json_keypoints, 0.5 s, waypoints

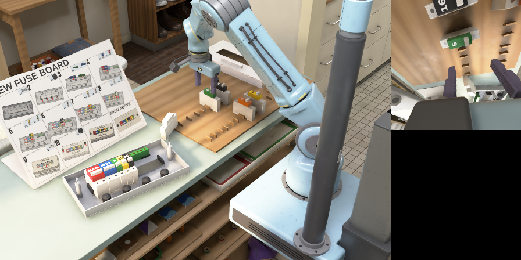R 541 -50 115, 0 0 -100, -100 3 0, 60. Base. Camera -423 960 948, 56 -58 -59, -72 -69 -1
{"arm": {"points": [541.0, -50.6, 234.9, 580.4, -51.6, 114.8, 500.9, -49.2, 115.0]}, "base": [0.0, 0.0, 0.000]}

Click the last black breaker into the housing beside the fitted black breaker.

{"arm": {"points": [555.5, -136.4, 234.3, 594.9, -135.5, 114.2, 515.4, -136.5, 114.4]}, "base": [0.0, 0.1, 0.000]}
